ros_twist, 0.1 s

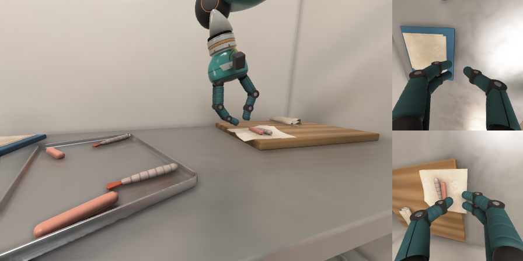R 505 -242 913, -5 -30 -95, 15 94 -31, 16, tips 0 -17 145, 12 16 146, -12 16 146. L 507 311 935, 21 0 -98, -98 1 -21, 21, tips 0 20 145, 12 -19 147, -12 -18 147. Base. Head -18 12. Camera 183 -29 957, 93 -30 -21, -31 -95 0

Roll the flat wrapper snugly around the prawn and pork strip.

right_twist: {linear: {x: 0.016, y: 0.040, z: -0.047}, angular: {x: -0.51, y: 0.10, z: -0.01}}
right_gripper: {position: 0.016}
right_thumb: {thumb_x: 0.000, thumb_y: 0.000, thumb_z: 0.000}
right_index: {index_x: 0.000, index_y: 0.000, index_z: 0.000}
right_middle: {middle_x: 0.000, middle_y: 0.000, middle_z: 0.000}
left_twist: {linear: {x: 0.000, y: 0.000, z: 0.000}, angular: {x: 0.00, y: 0.00, z: 0.00}}
left_gripper: {position: 0.021}
left_thumb: {thumb_x: 0.000, thumb_y: 0.000, thumb_z: 0.000}
left_index: {index_x: 0.000, index_y: 0.000, index_z: 0.000}
left_middle: {middle_x: 0.000, middle_y: 0.000, middle_z: 0.000}
cmd_vel: {linear: {x: 0.000, y: 0.000}, angular: {z: 0.00}}
head: {pan: 0.00, tilt: 0.00}
